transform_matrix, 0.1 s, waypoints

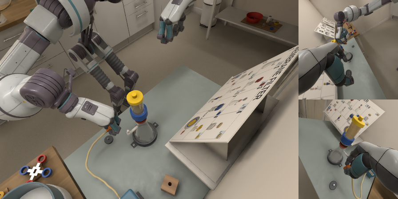R 539 -503 991, 0 2 -100, 97 23 0, 7, tips 22 43 153, 30 73 155, 6 68 155. L 602 -121 1137, 0 1 -100, 18 98 1, 20, tips 24 -30 133, 25 -87 135, 9 -54 93. Camera 848 -641 1525, -37 47 -80, 86 51 -9
right matrix: -0.233 0.972 -0.002 0.539 0.972 0.233 0.020 -0.503 0.020 0.003 -1.000 0.991; gripper: 0.007; thumb: 0.022 0.043 0.153; index: 0.030 0.073 0.155; middle: 0.006 0.068 0.155
left matrix: -0.984 0.177 -0.001 0.602 0.177 0.984 0.006 -0.121 0.003 0.006 -1.000 1.137; gripper: 0.020; thumb: 0.024 -0.030 0.133; index: 0.025 -0.087 0.135; middle: 0.009 -0.054 0.093

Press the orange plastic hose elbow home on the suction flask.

right matrix: -0.240 0.971 -0.002 0.561 0.971 0.240 0.021 -0.502 0.021 0.004 -1.000 1.031; gripper: 0.000; thumb: 0.023 0.051 0.151; index: 0.030 0.068 0.153; middle: 0.006 0.066 0.152
left matrix: -0.984 0.178 0.004 0.602 0.178 0.984 0.004 -0.121 -0.004 0.004 -1.000 1.137; middle: 0.009 -0.054 0.092
